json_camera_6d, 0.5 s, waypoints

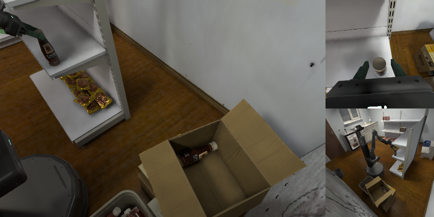R -555 -335 866, 53 8 85, 66 60 -46, 64. Camera 1328, 0 -61 -79
{"arm": {"position": [-0.555, -0.335, 0.866], "rotation": [0.542, -0.799, -0.260, 0.656, 0.595, -0.464], "gripper": 0.064}}

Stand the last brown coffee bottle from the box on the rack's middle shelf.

{"arm": {"position": [-0.593, -0.305, 0.837], "rotation": [0.548, -0.793, -0.265, 0.649, 0.603, -0.463], "gripper": 0.064}}
